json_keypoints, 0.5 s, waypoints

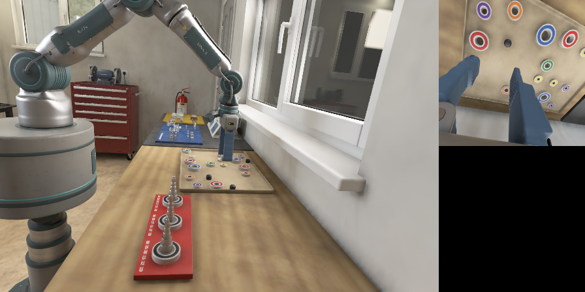R 568 -304 905, 3 9 -100, 34 94 10, 59. Base. Camera 116 -991 1156, 51 81 -27, 86 -51 9
{"arm": {"points": [564.4, -315.4, 1024.0, 554.7, -341.3, 900.7, 581.5, -267.5, 908.3]}, "base": [0.0, 0.0, 0.000]}

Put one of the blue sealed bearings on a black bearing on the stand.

{"arm": {"points": [704.9, -182.4, 995.7, 696.9, -208.1, 872.3, 721.5, -133.6, 880.4]}, "base": [0.0, -0.2, 0.000]}
